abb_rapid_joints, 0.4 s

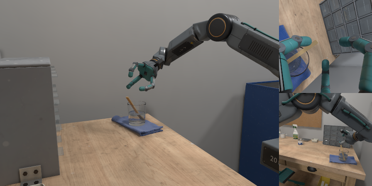R joints 69 54 63 33 103 -91, 487 -482 187, 80 44 -41, 60 -66 46, 61, tips 0 -39 141, 33 19 140, -33 19 140. Torso joints 521. Camera 805 414 339, -35 -91 -20, -93 36 -1
MoveAbsJ [69.1,54.4,63.3,32.7,103.4,-90.9], vmax, fine, tool0;
g_MoveTo 61.1;
Set_thumb [0.0,-39.3,141.0];
Set_index [32.9,19.1,139.9];
Set_middle [-33.2,19.2,140.5];
Set_torso [520.7];

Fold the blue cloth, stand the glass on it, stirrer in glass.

MoveAbsJ [71.3,52.8,58.8,28.4,109.8,-89.4], vmax, fine, tool0;
g_MoveTo 61.3;
Set_thumb [0.0,-38.6,140.0];
Set_index [33.2,19.1,140.0];
Set_middle [-33.5,19.2,140.1];
